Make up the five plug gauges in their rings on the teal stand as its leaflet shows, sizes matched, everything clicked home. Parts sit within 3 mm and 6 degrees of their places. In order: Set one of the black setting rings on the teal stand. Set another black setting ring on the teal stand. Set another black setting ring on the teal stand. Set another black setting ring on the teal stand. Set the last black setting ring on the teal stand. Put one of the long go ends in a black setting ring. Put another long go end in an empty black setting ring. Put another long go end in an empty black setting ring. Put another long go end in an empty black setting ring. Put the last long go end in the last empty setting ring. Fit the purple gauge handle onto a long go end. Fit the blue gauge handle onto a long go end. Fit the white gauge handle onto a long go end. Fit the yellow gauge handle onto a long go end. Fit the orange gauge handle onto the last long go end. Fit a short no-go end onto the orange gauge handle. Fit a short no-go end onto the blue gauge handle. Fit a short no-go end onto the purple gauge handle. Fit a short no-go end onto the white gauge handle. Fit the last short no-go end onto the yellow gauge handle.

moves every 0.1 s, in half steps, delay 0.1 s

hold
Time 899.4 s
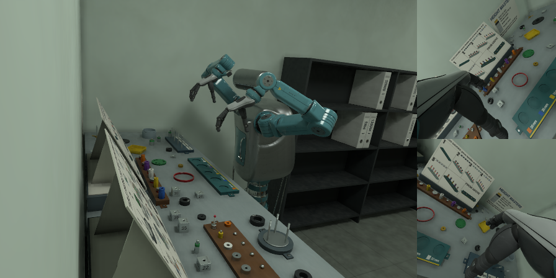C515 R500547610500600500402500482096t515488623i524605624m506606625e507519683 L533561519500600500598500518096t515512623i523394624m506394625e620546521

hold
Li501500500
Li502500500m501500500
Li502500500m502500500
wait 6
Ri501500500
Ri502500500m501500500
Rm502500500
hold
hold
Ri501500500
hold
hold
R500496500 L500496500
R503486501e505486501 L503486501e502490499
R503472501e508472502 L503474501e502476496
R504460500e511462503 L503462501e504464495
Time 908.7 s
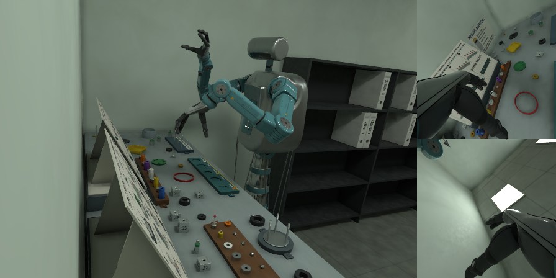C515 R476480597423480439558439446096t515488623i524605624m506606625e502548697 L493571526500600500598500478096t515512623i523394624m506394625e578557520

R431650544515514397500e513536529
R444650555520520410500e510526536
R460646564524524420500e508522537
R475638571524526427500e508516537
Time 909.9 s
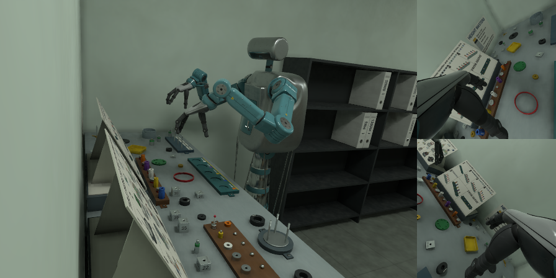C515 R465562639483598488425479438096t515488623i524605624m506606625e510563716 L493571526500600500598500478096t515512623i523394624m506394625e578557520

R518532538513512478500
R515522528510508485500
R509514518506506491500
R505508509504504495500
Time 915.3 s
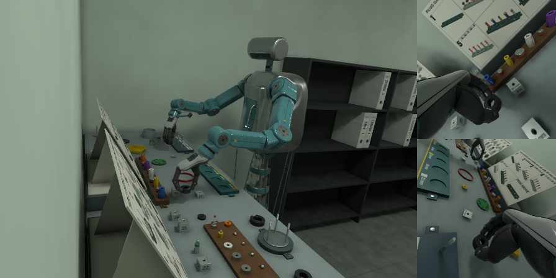C515 R456610634500600500464500407028t515523624i525567625m506567625e514571707 L492610485500600499594500535032t515479625i524431626m506432625e579566525

R500416500 L498438546502524499500t502483496i498510497
R500428500 L497446556500524500500
R500448500 L495456569500524500500
R500466500 L496466578502526499500
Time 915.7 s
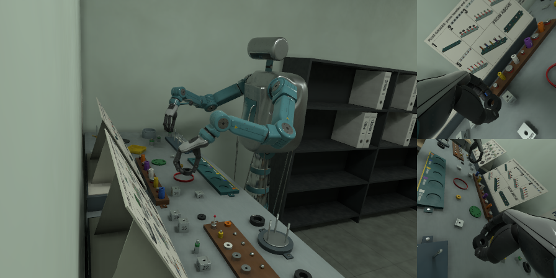C515 R456593633500600500464500407028t515523624i524567625m506566625e509564708 L492597496500600499598500519032t515479624i524430625m506432625e582563522

L495476587502528499500
R500494500 L494484595502530499500
L494492602503530501500
L493496605501530502500
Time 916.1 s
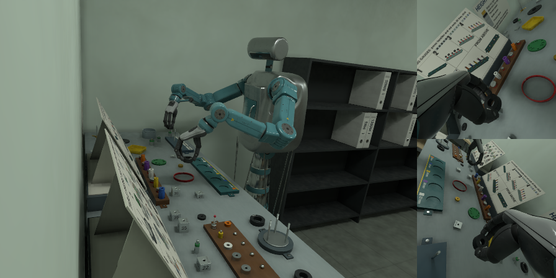C515 R456591634500600500464500407028t515523624i524567625m506566625e508562708 L490593515500600499600500498032t515479624i524430625m506433625e582564522

L495498599500526500500
L495498587502520499500
L496500563
L497500542
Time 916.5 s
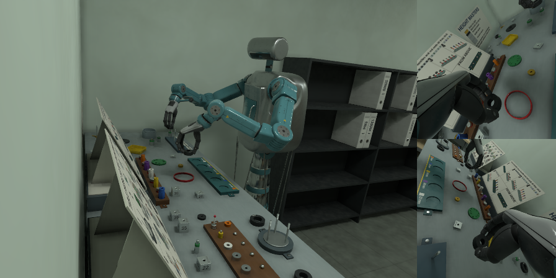C515 R456591634500600500464500407028t515523624i524567625m506566625e508562708 L489593535500600499598500481032t515479624i524430625m506433625e580567525

R502500499 L500498519
hold
L500500500
hold
hold
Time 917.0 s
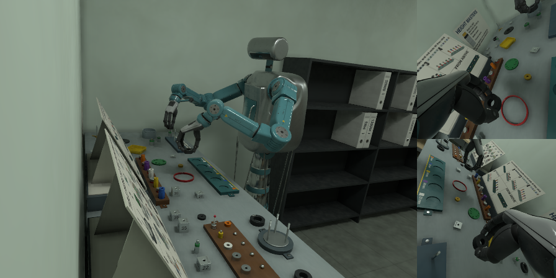C515 R457591633500600500464500407028t515523624i524567625m506566625e508562708 L489592539500600500598500481032t515479624i524430625m506433625e579568526

B502500506
B505499517
B509499529
B513499539
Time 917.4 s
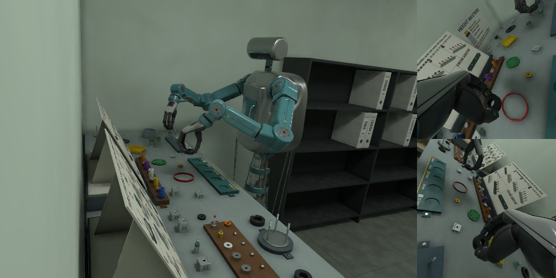C515 R456591629500600500467500406028t515523624i524567625m506566625e506562706 L492592535500600500599500484032t515479624i524430625m506433625e581568525

B517498549
B520498558
B521498565
B523498570
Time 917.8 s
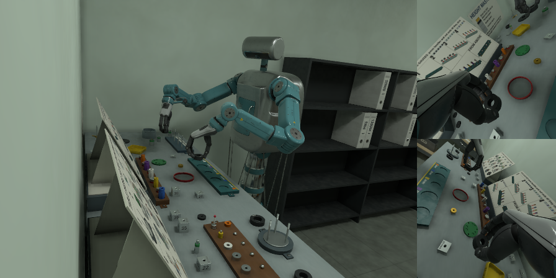C515 R452591606500600500483500402028t515523624i524567625m506566625e491562691 L503592519500600500600500500032t515479624i524430625m506433625e592568524

B524498574
B525498576
B525498575
B524499573
